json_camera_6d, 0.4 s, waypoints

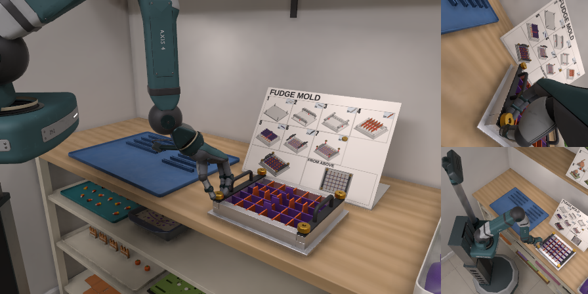R -3 113 879, 21 97 8, 76 -21 61, 18, tips 16 26 124, 22 60 125, 10 59 126. Base. Camera 1309, 0 -95 -33
{"arm": {"position": [-0.003, 0.113, 0.879], "rotation": [-0.612, 0.072, 0.788, 0.762, -0.214, 0.611], "gripper": 0.018, "thumb": [0.016, 0.026, 0.124], "index": [0.022, 0.060, 0.125], "middle": [0.010, 0.059, 0.126]}, "base": [0.000, 0.000, 0.000]}

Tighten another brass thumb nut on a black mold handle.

{"arm": {"position": [-0.005, 0.116, 0.879], "rotation": [-0.613, 0.071, 0.787, 0.762, -0.210, 0.613], "gripper": 0.001, "thumb": [0.018, 0.061, 0.110], "index": [0.021, 0.041, 0.118], "middle": [0.005, 0.040, 0.116]}, "base": [0.000, 0.000, 0.001]}
